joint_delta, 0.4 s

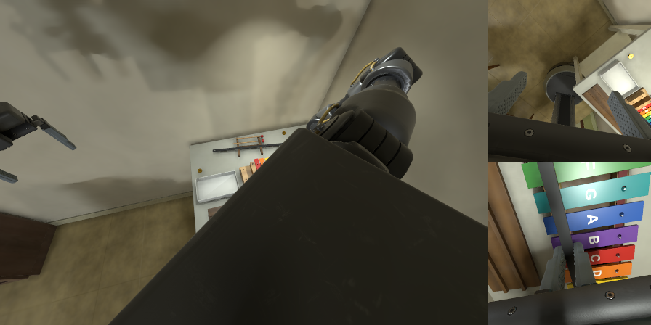R joints 17 87 -82 106 -26 -17 -141, 182 -568 84, 0 0 -100, 85 -52 0, 13. L joints 117 6 -109 71 -84 30 153, 589 102 503, 0 0 -100, 0 -100 0, 110. Torso joints 917. Base. Head -49 57. Camera 96 -53 819, 36 -41 -84, -75 -66 0

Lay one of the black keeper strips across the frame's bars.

R498496499496503499499496 B500500500 E501500
